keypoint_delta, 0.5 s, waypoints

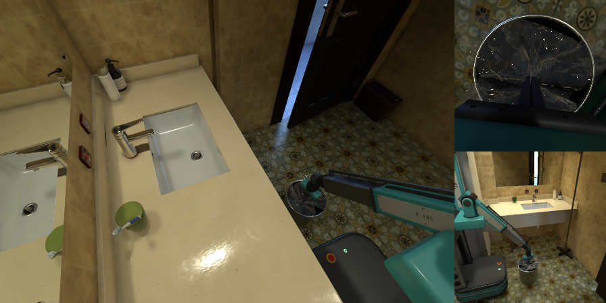R 505 1297 577, 0 100 0, 56 0 -83, 2. Camera 1523, 0 80 60, 100 0 0

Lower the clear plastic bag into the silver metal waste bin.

R500581500498501504503501496
